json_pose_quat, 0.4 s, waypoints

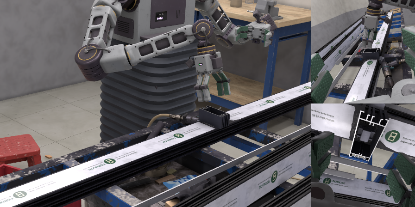R 580 -231 155, 34 -1 -94, 1 100 0, 92. L 465 112 292, 34 -94 -7, -94 -34 4, 112. Camera 1594 -1519 729, -67 66 -35, 69 72 4
{"right": {"position": [0.580, -0.231, 0.155], "rotation": [0.170, 0.006, 0.985, -0.002], "gripper": 0.092}, "left": {"position": [0.465, 0.112, 0.292], "rotation": [0.403, 0.608, -0.407, 0.550], "gripper": 0.112}}

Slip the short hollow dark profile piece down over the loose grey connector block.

{"right": {"position": [0.523, -0.231, 0.210], "rotation": [0.184, 0.005, 0.983, -0.002]}, "left": {"position": [0.464, 0.112, 0.292]}}
